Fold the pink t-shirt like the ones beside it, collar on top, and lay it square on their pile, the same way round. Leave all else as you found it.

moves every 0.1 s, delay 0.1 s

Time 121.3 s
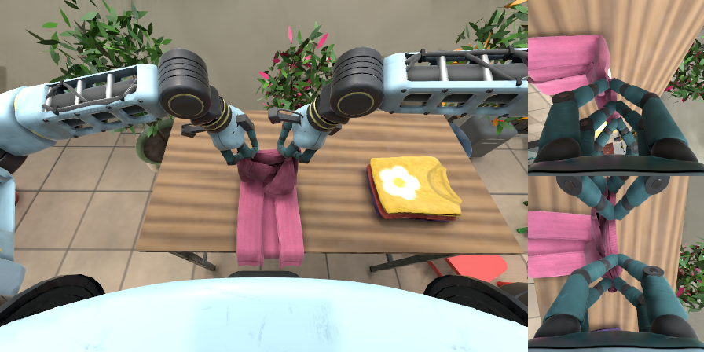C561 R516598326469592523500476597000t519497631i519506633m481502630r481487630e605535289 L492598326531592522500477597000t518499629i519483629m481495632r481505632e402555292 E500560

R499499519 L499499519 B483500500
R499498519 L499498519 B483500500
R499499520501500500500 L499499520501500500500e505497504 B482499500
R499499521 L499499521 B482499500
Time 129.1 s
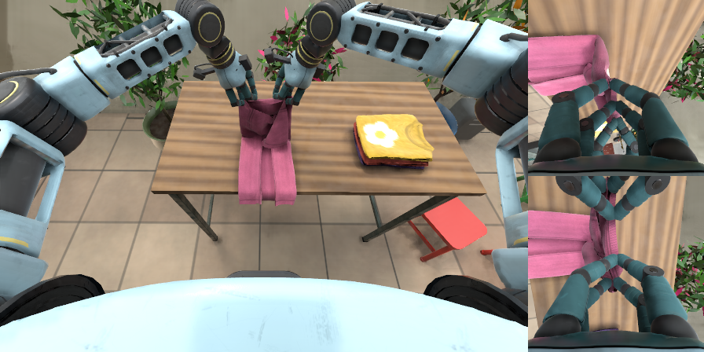C561 R515598369469592524500475597000t519497631i519506633m481502630r481487630e585541301 L490598369531592523500476597000t518499629i519483629m481495632r481505632e419555301 E500560

R500500480507500500500 L501500480507500500500
R500501475509500500500 L501501475509500500500
R500502471510500500500 L501502471510500500500
R500503467512500500500 L501503468512500500500
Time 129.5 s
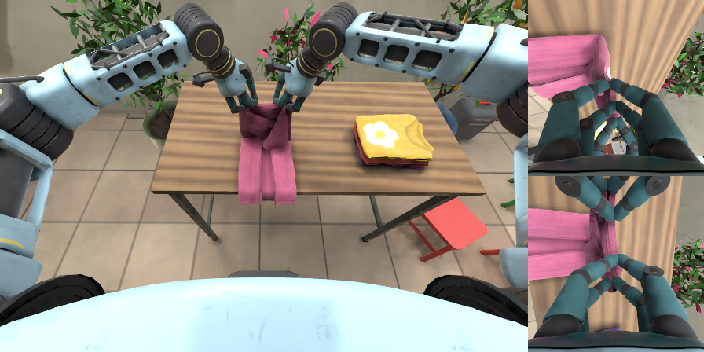C561 R515598365469590530501469595000t519497631i519506633m481502630r481487630e591540298 L491598365531590529500469595000t519499629i519483629m481495632r481505632e413556299 E500560

R500504463514500499500e520494487 L503504466514500500500
R501505461515500499500e519495487 L503506464515500501500
R501506462515499500500e517499488 L502508463515500501500
R501509464514499500500 L501509464514500500500
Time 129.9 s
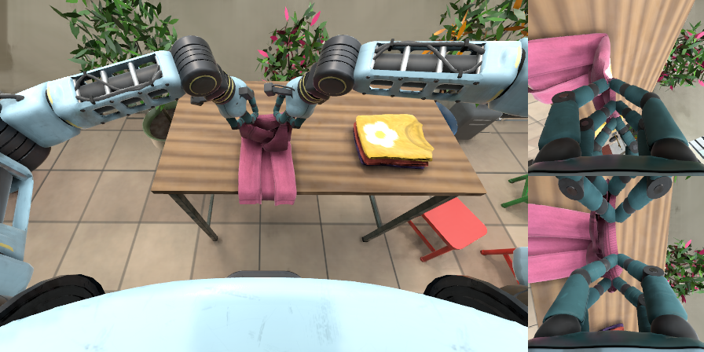C561 R515599353470584546500452588000t519497631i519506633m481502630r481487630e599538294 L491599353531584545500453588000t519499629i519484629m481495632r481505632e406558294 E500560

R501511467514500500500 L501510466514500500500
R501512469515500500500 L502512468514501500500
R501514470515500500500 L502513470515500500500
R501514472515500500500 L502515472515500500500
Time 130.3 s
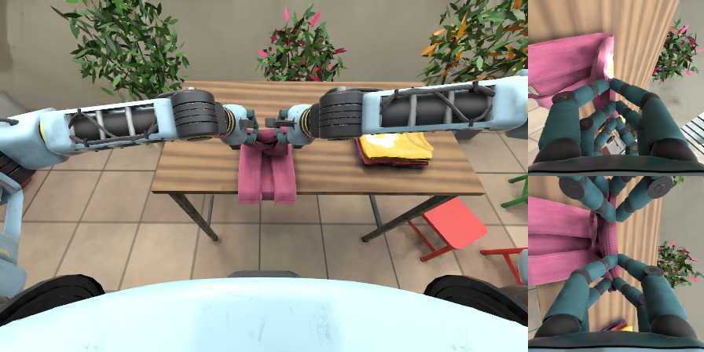C561 R515603341470574559500438578000t519497631i519506633m481502630r481487630e604541291 L491603342530575559500438578000t519499629i519484629m481495632r481505632e401561290 E500560

R501516473515500500500r500530483e501521501 L502516474515500500500
R501516476516500500500e498522502 L501517475516500500500e500513496
R500517477516500500500 L501517475516500500500e501521493
R500518478516500500500 L501518476516500500500
